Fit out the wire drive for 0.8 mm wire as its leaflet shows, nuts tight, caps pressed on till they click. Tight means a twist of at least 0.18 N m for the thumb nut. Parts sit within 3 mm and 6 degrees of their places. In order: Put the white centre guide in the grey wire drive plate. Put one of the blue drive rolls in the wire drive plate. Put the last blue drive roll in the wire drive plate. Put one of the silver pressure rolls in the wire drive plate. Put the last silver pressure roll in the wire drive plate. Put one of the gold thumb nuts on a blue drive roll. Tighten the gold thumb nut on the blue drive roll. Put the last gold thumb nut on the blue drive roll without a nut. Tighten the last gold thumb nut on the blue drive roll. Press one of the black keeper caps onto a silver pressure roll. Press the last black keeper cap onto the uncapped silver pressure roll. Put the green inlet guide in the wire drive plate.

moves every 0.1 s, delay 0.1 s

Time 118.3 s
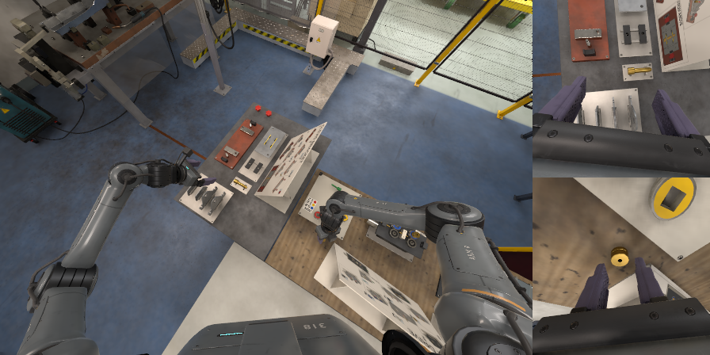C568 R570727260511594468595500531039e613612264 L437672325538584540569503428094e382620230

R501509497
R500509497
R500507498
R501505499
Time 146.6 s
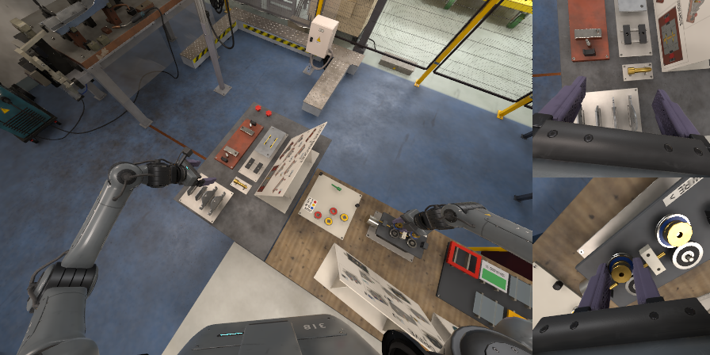C568 R653711274500600500567500426033e645580232 L437672325538584540569503428094e382620230

R500500500500447500500
R501500500500447500500
R500500500500447500500
R500500500500447500500
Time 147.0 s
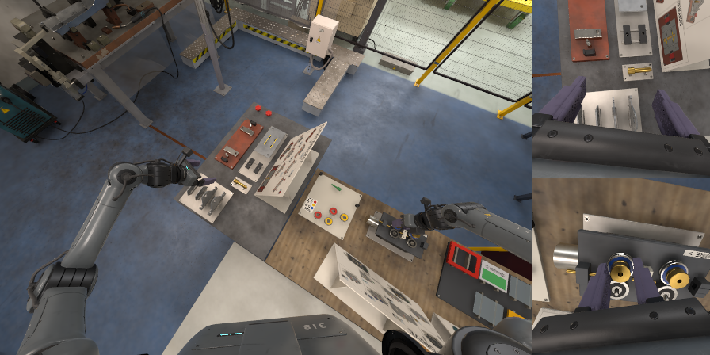C568 R653711274500600500600500499033e645580232 L437672325538584540569503428094e382620230

R500500500500447500500
R500500500500447500500
R500500500500447500500
R500500500500447501500
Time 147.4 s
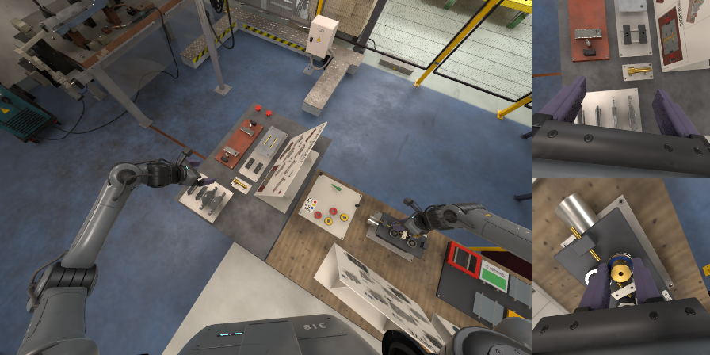C568 R653711274500600500569500572033e645580232 L437672325538584540569503428094e382620230

R500500500500447501500e499496504
R500500500500459500500
R500500501500481500500
hold
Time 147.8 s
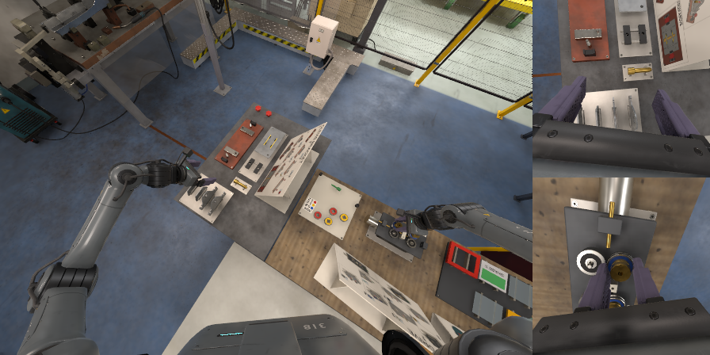C568 R653712274500600500518500598033e645580233 L437673325538584540569503428094e382621230

hold
R500500500500500500466
hold
hold
hold
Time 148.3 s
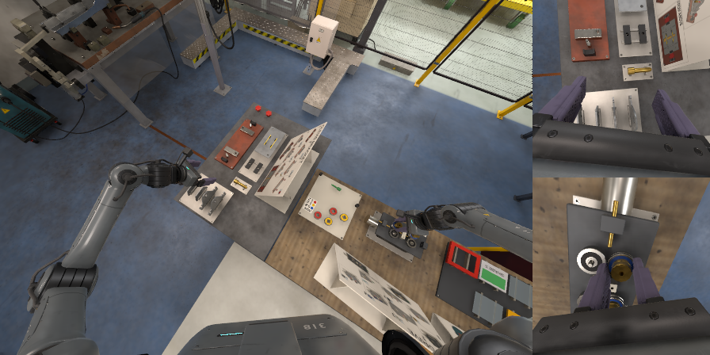C568 R653712274500600500518500598026e645579233 L437673325538584540569503428094e382621230

hold
hold
R500500500500512500500
R500500500500534500500
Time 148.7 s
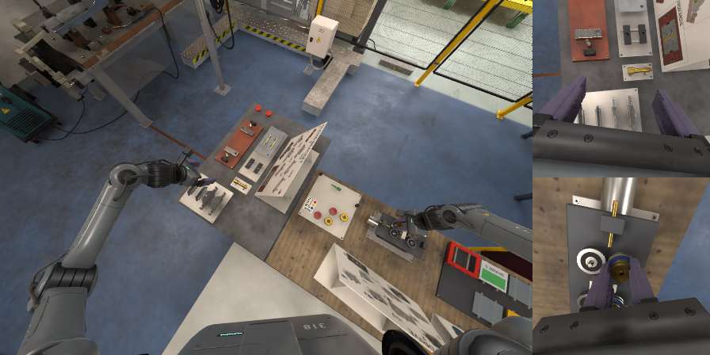C568 R653712274500600500525500597025e645580233 L437673325538584540569503428094e382620230

R500500500500549500500
R500500500500553500500
R500500500500553500500
R500500500500553500500
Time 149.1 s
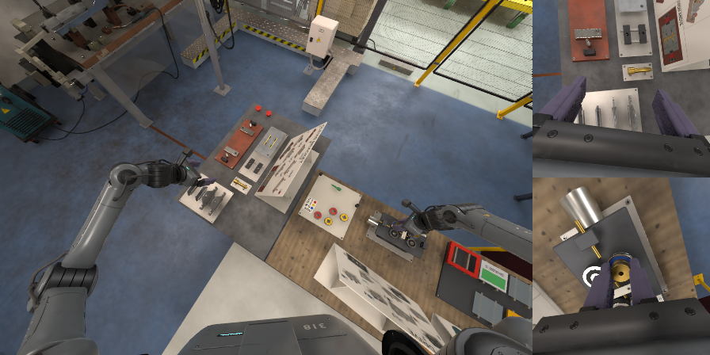C568 R653712274500600500586500551025e645580232 L437673325538584540569503428094e382620230

R500500501500553500500
R501500501500553500500
R501500501500553500500
R501500501500554500500
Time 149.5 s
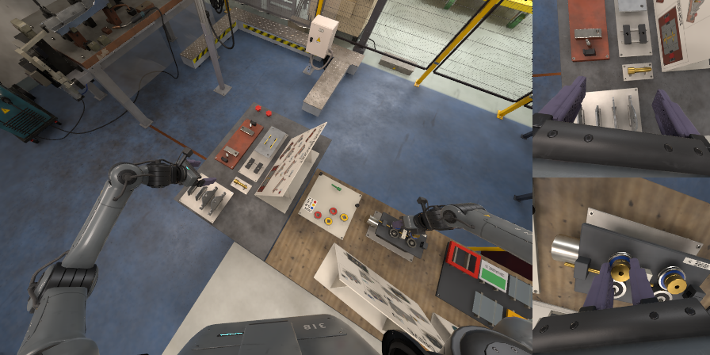C568 R652712274500600500596500472025e645580232 L437673325538584540569503428094e382620230

R501500501500554500500
R502500501500553500500
R502500500500553500500
R502500500500553500500
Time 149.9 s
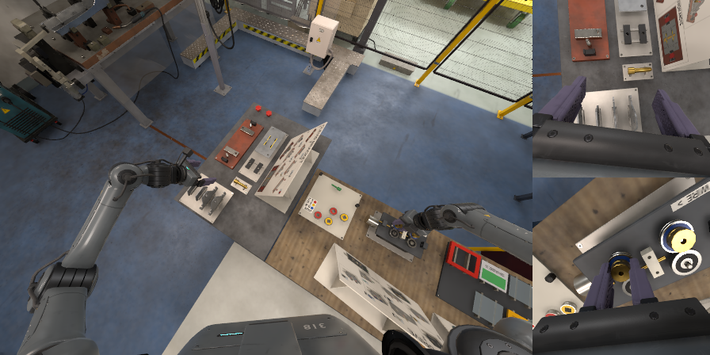C568 R652712274500600500544500410025e645581231 L437673325538584540569503428094e382620230

R502500500500553500500
R502500500500553500500e500499502
R502500500500554500500
R502500499500554500500
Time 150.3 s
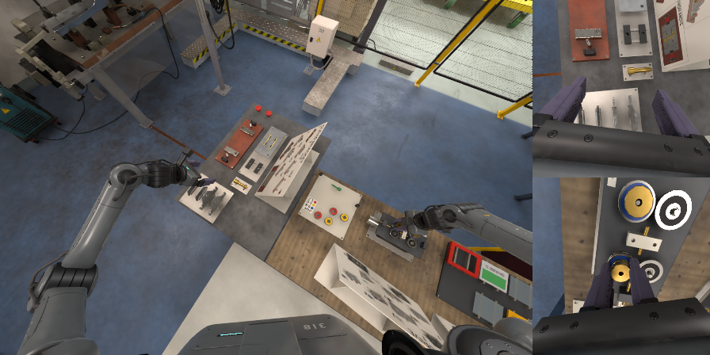C568 R652712274500600500464500407025e645581231 L437673325538584540569503428094e382621230

R502500499500553500500
R502500499499553500500
R502500499499553500500
R502500498500553500500
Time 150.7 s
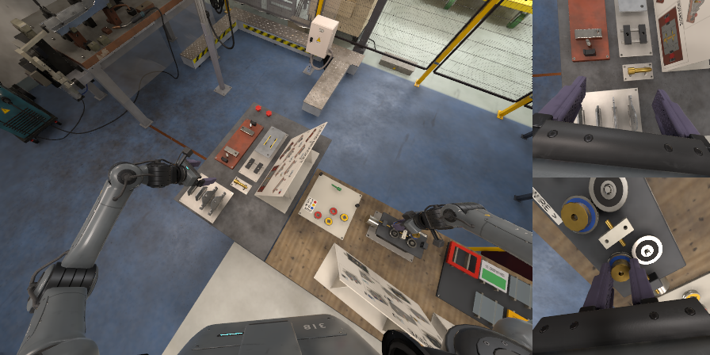C568 R652712274500600500407500463025e645582231 L437672325538584540569503428094e382620230

R501500498500553500500
R501500498499554500500
R501500498499554500500
R501500498500553500500
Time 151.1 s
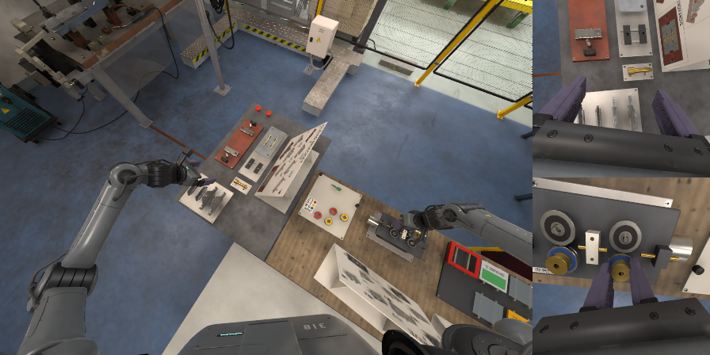C568 R653712274500600500410500543025e645582230 L437672325538584540569503428094e382620230

R500500498500553500500
R500500498500553500500
R500500499500541500500
R500500499500519500500
